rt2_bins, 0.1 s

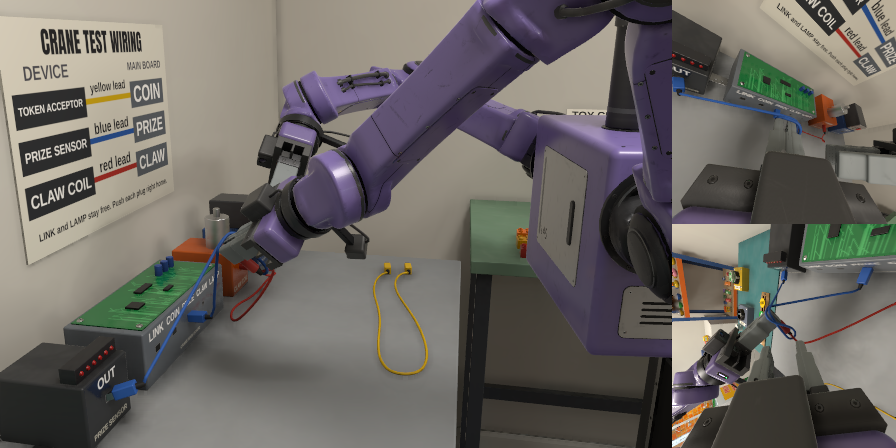R 517 35 210, 17 75 -64, 24 -66 -71, 32. L 554 105 183, 70 -49 -52, -22 -84 49, 4. Base. Camera 378 843 433, 6 -96 -28, -100 -7 0

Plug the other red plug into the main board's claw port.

0 128 128 128 128 128 128 167 128 128 128 128 128 128 255 128 128 128
